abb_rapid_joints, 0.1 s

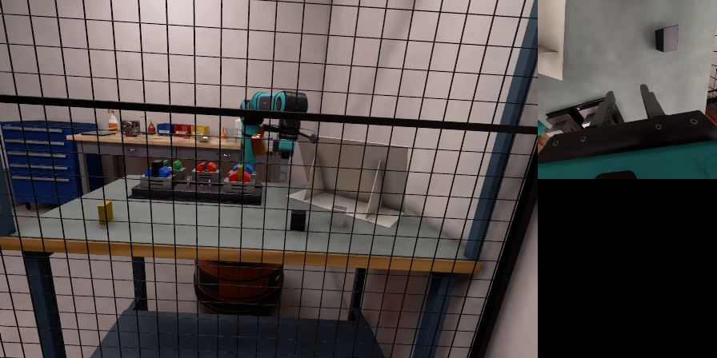R joints -5 10 82 -2 90 111, 749 53 144, -2 -4 -100, 96 -28 -1, 45. Base. Camera 1563 -170 346, -95 20 -25, 19 98 6
MoveAbsJ [-5.1,9.5,81.8,-2.3,89.9,111.4], vmax, fine, tool0;
g_MoveTo 44.7;
Set_base [0.0,0.0,0.0];

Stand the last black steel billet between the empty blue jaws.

MoveAbsJ [-5.2,15.3,75.8,-0.4,88.9,112.5], vmax, fine, tool0;
